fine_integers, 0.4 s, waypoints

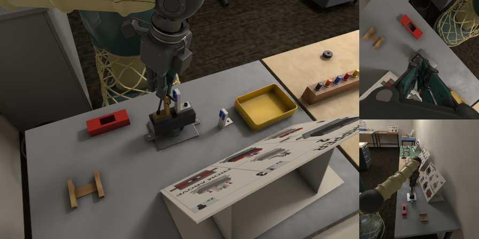R 695 -19 197, -14 -14 -98, -57 82 -4, 4. Camera 1069 -89 601, -55 17 -81, 30 96 0
69466,-1944,19720,8766,-28321,1389,415

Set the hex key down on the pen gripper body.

69138,-2296,19693,8872,-28679,1150,13
